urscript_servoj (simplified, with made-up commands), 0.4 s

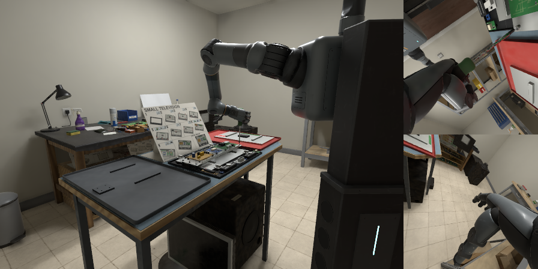R joints 81 119 -105 114 108 -28 -12, 470 -515 183, 0 0 -100, 98 21 0, 96, tips 17 -26 116, 31 121 114, 6 122 115, -20 122 111. L joints 95 67 -130 77 -150 -69 141, 584 199 182, 66 -73 -19, 75 63 19, 0, tips 23 -35 94, 25 -44 67, 6 -39 65, -13 -38 60. Torso joints 733. Base. Camera -683 453 370, 98 2 -22, 1 -100 -1
right: servoj([1.4147, 2.0852, -1.8316, 1.9935, 1.8921, -0.4911, -0.2141])
right: rq_move(0)
right: set_thumb([0.017, -0.026, 0.116])
right: set_index([0.031, 0.121, 0.114])
right: set_middle([0.006, 0.122, 0.115])
right: set_ring([-0.020, 0.122, 0.111])
left: servoj([1.6530, 1.1648, -2.2674, 1.3411, -2.6120, -1.2108, 2.4614])
left: rq_move(255)
left: set_thumb([0.023, -0.035, 0.094])
left: set_index([0.025, -0.044, 0.067])
left: set_middle([0.006, -0.039, 0.065])
left: set_ring([-0.013, -0.038, 0.060])
set_torso([0.733])
set_base([0.000, 0.000, 0.0000])

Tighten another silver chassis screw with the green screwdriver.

right: servoj([1.4144, 2.0852, -1.8322, 1.9935, 1.8925, -0.4903, -0.2150])
right: set_thumb([0.016, -0.030, 0.114])
right: set_index([0.030, 0.121, 0.114])
left: servoj([1.6828, 1.2972, -2.2779, 1.5288, -2.4544, -0.9156, 2.3927])
left: set_thumb([0.023, -0.036, 0.094])
left: set_index([0.025, -0.045, 0.064])
left: set_middle([0.006, -0.042, 0.064])
left: set_ring([-0.013, -0.038, 0.059])
set_base([0.000, 0.000, -0.0007])
